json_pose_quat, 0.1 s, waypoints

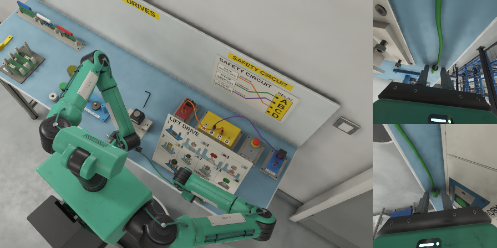R 353 -239 19, 13 -47 -88, 99 14 7, 30. L 274 283 16, -9 65 -75, -99 -16 -1, 31. Base. Camera 16 -362 1637, 32 24 -92, 67 -74 4
{"right": {"position": [0.353, -0.239, 0.019], "rotation": [0.209, 0.641, 0.726, -0.137], "gripper": 0.030}, "left": {"position": [0.274, 0.283, 0.016], "rotation": [0.232, -0.713, 0.607, 0.264], "gripper": 0.031}, "base": [0.000, 0.000, 0.000]}

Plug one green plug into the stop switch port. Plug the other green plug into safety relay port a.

{"right": {"gripper": 0.000}, "left": {"rotation": [0.231, -0.714, 0.607, 0.263], "gripper": 0.000}, "base": [0.000, 0.000, -0.001]}
